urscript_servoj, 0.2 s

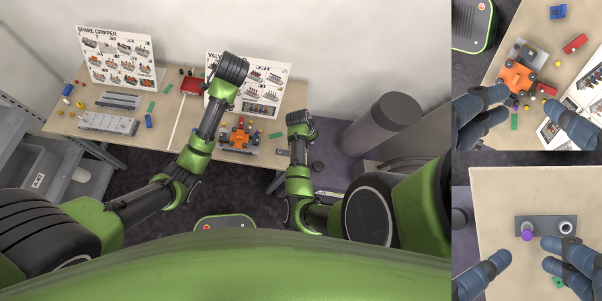R joints 12 3 89 -40 -89 -93, 460 -376 101, 0 0 -100, 16 99 0, 27, tips 0 -23 145, 12 21 146, -12 22 147. L joints -34 24 103 -26 -95 -146, 554 -36 349, -1 0 -100, 98 18 -1, 32, tips 0 25 146, 12 -24 146, -12 -24 147. Torso joints 844. Base. Head -4 67. Camera 93 -6 965, 39 -3 -92, -7 -100 0
servoj([0.2153, 0.0440, 1.5587, -0.6948, -1.5568, -1.6310]) # right
rq_move(200) # right
set_thumb([0.000, -0.023, 0.145]) # right
set_index([0.012, 0.021, 0.146]) # right
set_middle([-0.012, 0.022, 0.147]) # right
servoj([-0.5875, 0.4229, 1.7902, -0.4606, -1.6666, -2.5522]) # left
rq_move(191) # left
set_thumb([0.000, 0.025, 0.146]) # left
set_index([0.012, -0.024, 0.146]) # left
set_middle([-0.012, -0.024, 0.147]) # left
set_torso([0.844])
set_base([0.000, 0.000, 0.0000])
set_head([-0.0721, 1.1639])

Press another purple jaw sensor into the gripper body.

servoj([0.2151, 0.0475, 1.5098, -0.7002, -1.5249, -1.5983]) # right
set_thumb([0.000, -0.022, 0.146]) # right
set_index([0.012, 0.020, 0.146]) # right
set_middle([-0.012, 0.022, 0.146]) # right
rq_move(190) # left
set_index([0.012, -0.023, 0.146]) # left
set_base([0.000, 0.000, 0.0001])
